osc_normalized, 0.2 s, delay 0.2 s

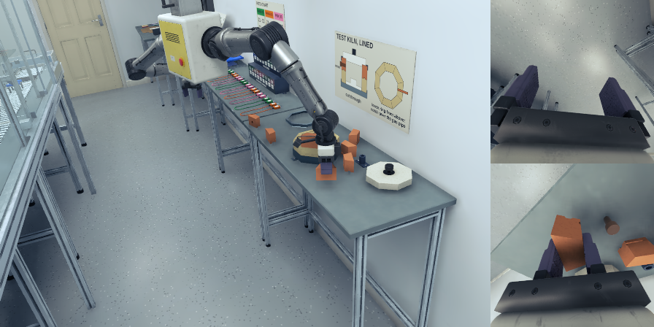R 84 -787 931, 0 0 -100, 66 75 0, 32. L 170 522 882, 0 0 -100, 50 -87 0, 94. Base. Camera -732 -1691 1636, 42 77 -48, 84 -53 -12

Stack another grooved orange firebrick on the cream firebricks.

[0.017, 0.017, 0.064, 0.000, 0.000, 0.000, 0.52, 0.000, 0.000, 0.000, 0.000, 0.000, 0.000, -1.00, 0.000, 0.000, 0.000]
